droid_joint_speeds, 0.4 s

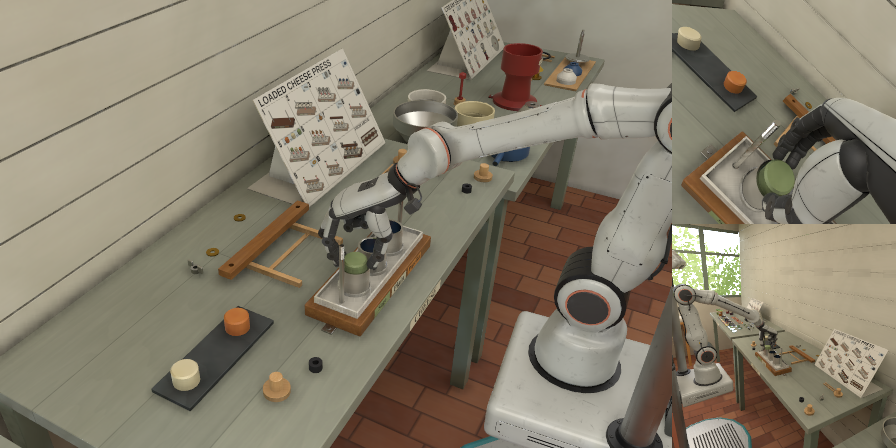R joints 3 -18 134 8 31 -30, 508 26 950, 2 1 -100, 99 14 2, 46, tips 21 32 176, 34 99 178, 9 99 177, -15 60 80, -31 59 72. Torso joints 419. Camera 95 1032 1772, 34 -75 -56, -91 -41 0

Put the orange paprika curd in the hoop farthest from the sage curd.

[0.00, 0.00, 0.00, 0.00, 0.00, 0.00, 0.57, 0.000, -0.014, 0.000, 0.000, 0.016, 0.000, 0.000, 0.016, 0.000, 0.002, -0.009, 0.016, 0.000, -0.006, 0.014, 0.000]
